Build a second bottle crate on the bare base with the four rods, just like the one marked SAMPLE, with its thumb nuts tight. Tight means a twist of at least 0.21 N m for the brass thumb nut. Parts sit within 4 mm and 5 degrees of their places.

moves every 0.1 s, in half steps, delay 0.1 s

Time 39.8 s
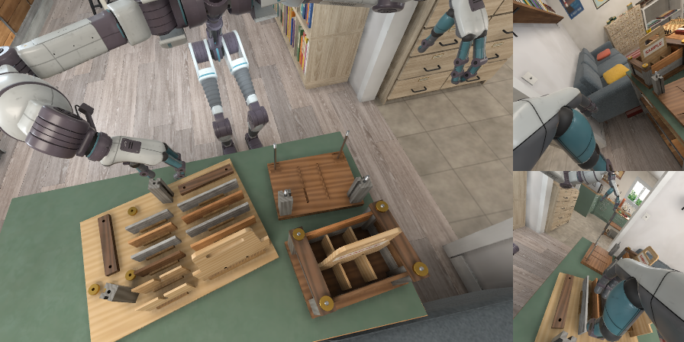C560 R418643338501600500600499508053t522521653i533595654m509595654e308604403 L616618403500600500466500594119t521514652i530370654m506370654e618629521

R442542508
R455536506
R472524505
R490510501
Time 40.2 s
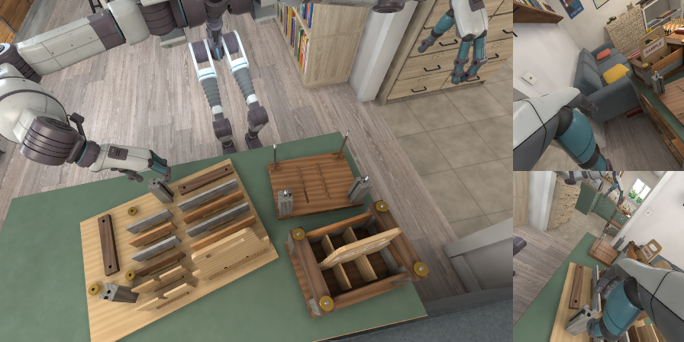C560 R405652340500600500600500507053t522521653i533595654m509595654e301607412 L616618403500600500466500594119t521514652i530370654m506370654e618629521

hold
hold
R501506498
R501514498501500498500
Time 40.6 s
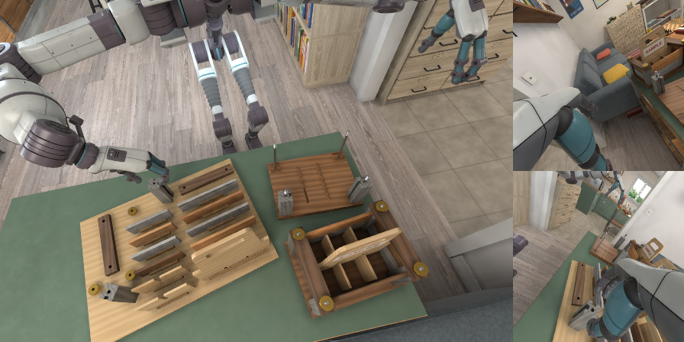C560 R404653340499600500600501507053t522521653i533595654m509595654e301607413 L616618403500600500466500594119t521514652i530370654m506370654e618629520

R501530498
R498542499
R500550500
R500550500t500502500i500499500m500498500
